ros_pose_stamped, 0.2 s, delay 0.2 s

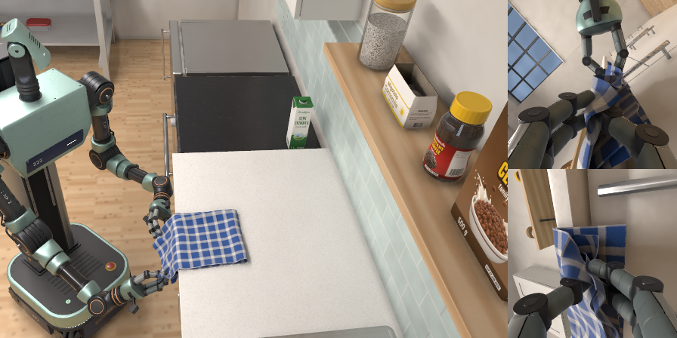R 656 -43 830, 58 65 49, 33 36 -87, 0, tips 0 -7 146, 12 4 148, -12 5 147. L 535 61 846, 65 -75 7, 56 43 -71, 0, tips 0 6 147, 12 -5 147, -12 -5 148. Camera 1348 -702 2194, -38 62 -68, 80 59 9
right_pose: {position: {x: 0.6564, y: -0.0431, z: 0.8299}, orientation: {x: -0.473, y: 0.179, z: -0.309, w: 0.805}}
right_gripper: {position: 0.0000}
right_thumb: {thumb_x: 0.0000, thumb_y: -0.0074, thumb_z: 0.1461}
right_index: {index_x: 0.0115, index_y: 0.0042, index_z: 0.1477}
right_middle: {middle_x: -0.0115, middle_y: 0.0047, middle_z: 0.1467}
left_pose: {position: {x: 0.5355, y: 0.0610, z: 0.8458}, orientation: {x: 0.023, y: 0.683, z: -0.534, w: 0.497}}
left_gripper: {position: 0.0000}
left_thumb: {thumb_x: 0.0000, thumb_y: 0.0063, thumb_z: 0.1466}
left_index: {index_x: 0.0115, index_y: -0.0055, index_z: 0.1473}
left_middle: {middle_x: -0.0115, middle_y: -0.0052, middle_z: 0.1479}

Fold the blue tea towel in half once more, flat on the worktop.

right_pose: {position: {x: 0.6565, y: -0.0430, z: 0.8299}, orientation: {x: -0.473, y: 0.179, z: -0.309, w: 0.806}}
right_thumb: {thumb_x: 0.0000, thumb_y: 0.0125, thumb_z: 0.1356}
right_index: {index_x: 0.0115, index_y: -0.0123, index_z: 0.1390}
right_middle: {middle_x: -0.0115, middle_y: -0.0088, middle_z: 0.1394}
left_gripper: {position: 0.0004}
left_thumb: {thumb_x: 0.0000, thumb_y: -0.0141, thumb_z: 0.1361}
left_index: {index_x: 0.0115, index_y: 0.0104, index_z: 0.1400}
left_middle: {middle_x: -0.0115, middle_y: 0.0115, middle_z: 0.1402}
